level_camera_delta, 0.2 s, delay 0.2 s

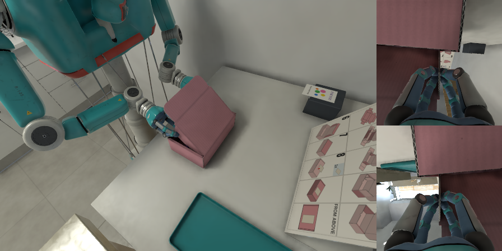R -92 483 379, 74 29 -60, 58 -73 36, 1, tips 0 -6 122, 8 0 122, 0 8 122, -6 0 123. L 31 484 549, 80 28 -53, 18 73 66, 1, tips 0 7 122, 7 0 122, 0 -7 123, -7 0 122. Base. Camera 605, -8 76 64, 99 11 0

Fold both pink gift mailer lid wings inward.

R500499500500500500511t500492500i508500500m500508500r491500500 L500502500501500500499t500477482i468500471m499535467r534500469
